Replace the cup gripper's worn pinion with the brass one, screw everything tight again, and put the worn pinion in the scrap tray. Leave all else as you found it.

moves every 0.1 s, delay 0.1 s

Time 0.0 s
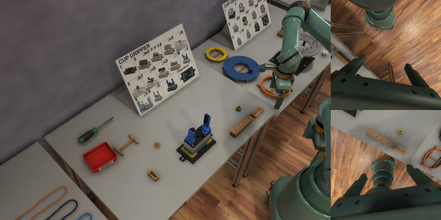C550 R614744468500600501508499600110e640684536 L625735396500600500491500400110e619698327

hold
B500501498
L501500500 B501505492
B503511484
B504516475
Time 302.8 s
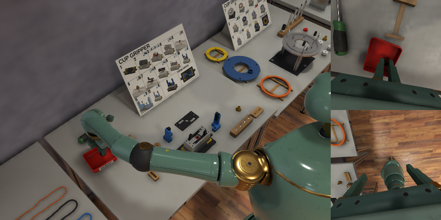C550 R688741464500600499582499442110e747704427 L431783425500600500570500429012e482712376

L500521500
L500514500
L500508499
L500503500
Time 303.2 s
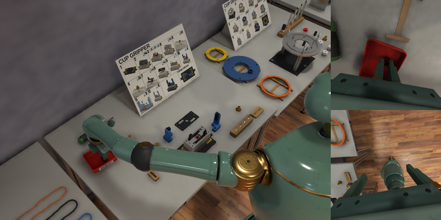C550 R688741464500600499582499442110e747704427 L431792426500600500570500429012e482716379

L500501500
L500501500500500500514
L500501500500500500512
hold
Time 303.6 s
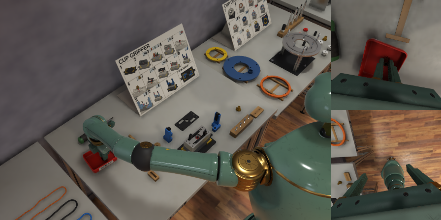C550 R688741464500600499582499442110e747704427 L431792426500600500570500429026e482716379

hold
hold
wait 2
L500493499
L501485499
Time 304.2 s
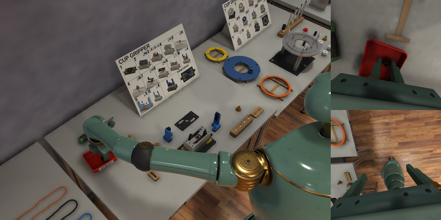C550 R688741464501600499582499442110e747704427 L431792426500600500570500429024e482716379

L501475499
L501465500
L504461501
L510463504
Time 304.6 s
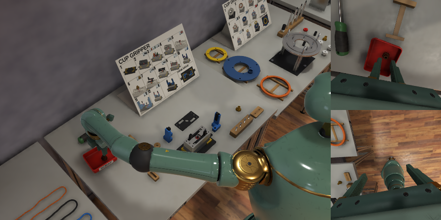C550 R688741464501600499582499442110e747704427 L432779426499600500570501429024e482712375

L521472509
L531483513
L543492518
L550499521500500499516
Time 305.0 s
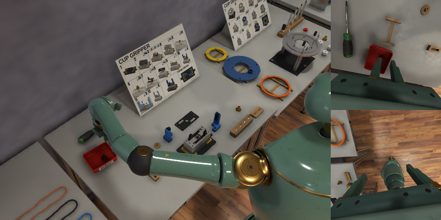C550 R688741464501600499582499442110e747704427 L442769430499600500570501429024e481707370

L554500523e500496500
L555499523
L553498523
L552499523
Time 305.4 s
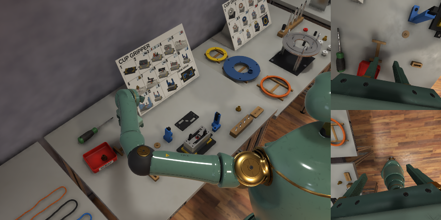C550 R688741464501600499582499442110e747704427 L466768440499600500570501429040e481706369

L552500525
L554501527e504493528
L554501526e506492529
L554500524
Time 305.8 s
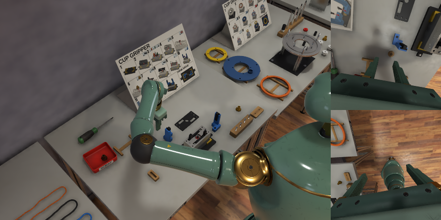C550 R688741464501600499582499442110e747704427 L489768451499600500570501429040e483704379

L554500523
L554500523
L553500524
L554500524
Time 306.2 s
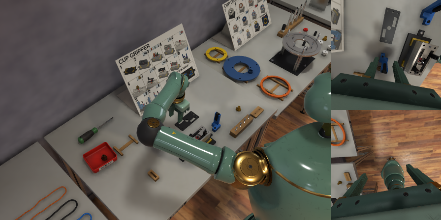C550 R688741464501600499582499442110e747705427 L513768461499600500570500429040e487702393

L552500523
L553500523
L552500523
L553499523
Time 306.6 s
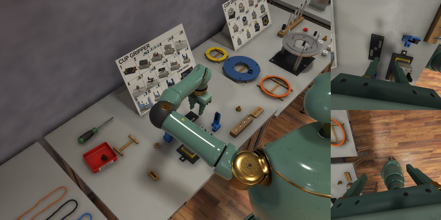C550 R688741464501600499582499442110e747705427 L536768472499600500570500429040e497701410

L552500524
L551501524
L551501523
L552501522
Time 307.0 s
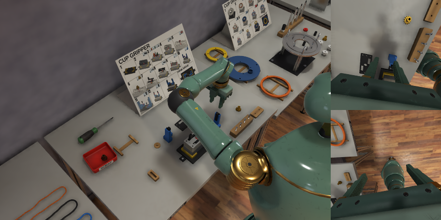C550 R688741464501600499582499442110e747705427 L559769482500600500570500429040e512702426

L551501522
L550502522
L542509519
L532517514
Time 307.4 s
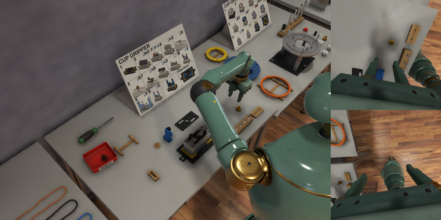C550 R688741464501600499582499442110e747705427 L582770491500600500570500429040e532704437

L519525510
L509528506
L503524502
L501517500
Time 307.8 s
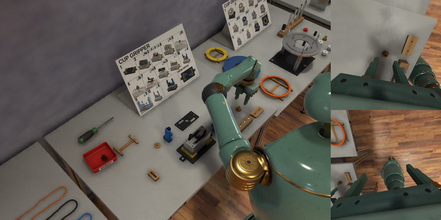C550 R688741464501600499582499442110e747705427 L589781495500600500570500429040e544711441

L500508500
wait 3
L500500499
hold
hold
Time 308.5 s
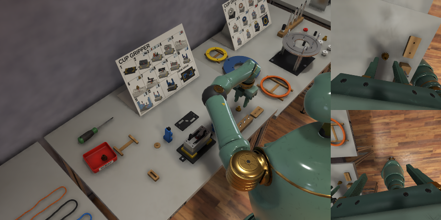C550 R688741464500600499582499442110e747705427 L590784495500600500570500429040e544714441

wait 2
L499505500500502500488
L499512500500504500500
L499516501500504500500
L498516502500504500500
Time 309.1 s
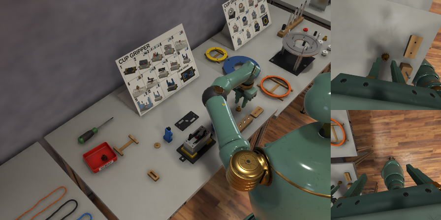C550 R688741464500600499582499442110e747705427 L589787495500600500568500427028e544716441

L498514500
L499509500
hold
hold
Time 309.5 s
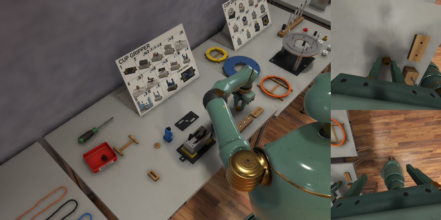C550 R688741464500600499582499442110e747705427 L589793496500600500566500425028e545719441

L500500499500500500472
hold
hold
hold
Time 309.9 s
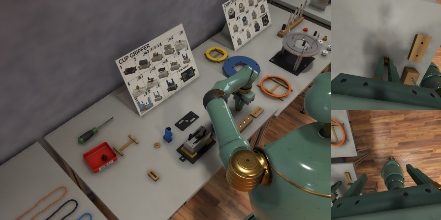C550 R688741464500600499582499442110e747705427 L589793496500600500566500424013e545719441

L500499500
hold
hold
L500493499
L500485499
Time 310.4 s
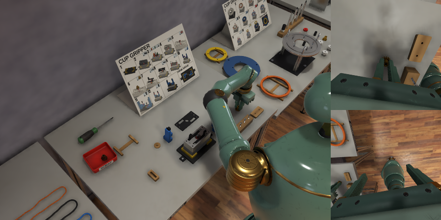C550 R688741464500600499582499442110e747705427 L589793496500600500566500424012e546719441

L500474499
L500464499
L500457499
L499454498
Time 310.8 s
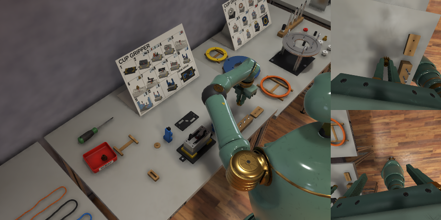C550 R688741464500600499582499442110e747705427 L589780495500600500566500425012e544713441

L494459493
L486466487
L476478476500499500500
L468487467
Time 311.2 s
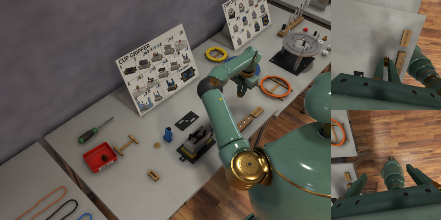C550 R688741464500600499582499442110e747705427 L584763491500600501566501425012e538701439

L462494462499498500500
L460498459
L461500459499499500500
L461500459499498500500
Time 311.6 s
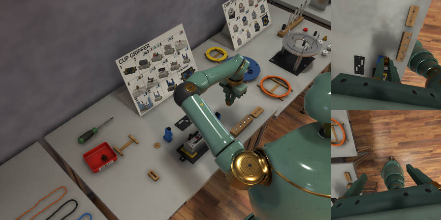C550 R688741464500600499582499442110e747705427 L568761475500600501567501426012e517697428

L459500458
L458501458499499501500
L457500458499498501500
L459500458
